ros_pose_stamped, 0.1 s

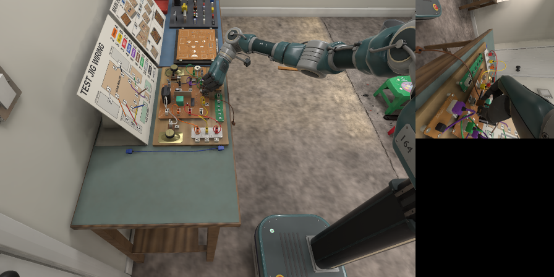R 468 -527 837, 69 4 -72, -1 100 4, 3, tips 15 34 124, 16 59 125, 6 45 63, -10 42 56, -22 42 51. Base. Camera 482 216 1550, -3 -57 -82, -100 2 1
pose: {position: {x: 0.4676, y: -0.5266, z: 0.8368}, orientation: {x: 0.003, y: 0.927, z: 0.020, w: 0.375}}
gripper: {position: 0.0034}
thumb: {thumb_x: 0.0151, thumb_y: 0.0336, thumb_z: 0.1240}
index: {index_x: 0.0156, index_y: 0.0591, index_z: 0.1254}
middle: {middle_x: 0.0064, middle_y: 0.0449, middle_z: 0.0630}
ring: {ring_x: -0.0097, ring_y: 0.0423, ring_z: 0.0560}
little: {little_x: -0.0219, little_y: 0.0421, little_z: 0.0505}
base: {forward: 0.0000, left: 0.0000, turn_left: 0.000}

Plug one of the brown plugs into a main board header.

pose: {position: {x: 0.4648, y: -0.5263, z: 0.8373}, orientation: {x: 0.003, y: 0.927, z: 0.020, w: 0.375}}
gripper: {position: 0.0003}
thumb: {thumb_x: 0.0169, thumb_y: 0.0471, thumb_z: 0.1198}
index: {index_x: 0.0177, index_y: 0.0457, index_z: 0.1213}
middle: {middle_x: 0.0063, middle_y: 0.0450, middle_z: 0.0630}
ring: {ring_x: -0.0098, ring_y: 0.0425, ring_z: 0.0559}
little: {little_x: -0.0216, little_y: 0.0421, little_z: 0.0505}
base: {forward: 0.0000, left: 0.0001, turn_left: 0.000}
